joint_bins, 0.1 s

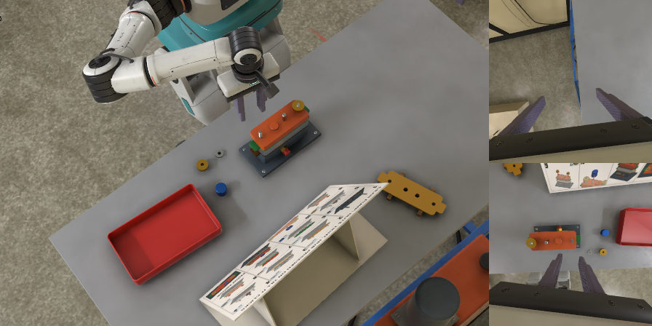R joints 127 49 -100 107 -61 101 72, 393 -225 1087, 0 -1 -100, -23 -97 1, 41. L joints -35 134 26 72 129 -86 4, 493 453 1059, 0 0 -100, 0 -100 0, 128. Torso joints 329. Base. Camera 1082 -727 2562, -36 24 -90, 65 76 -6

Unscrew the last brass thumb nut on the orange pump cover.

129 122 126 126 128 124 146 81 128 128 128 128 128 128 128 255 128 128 128 128
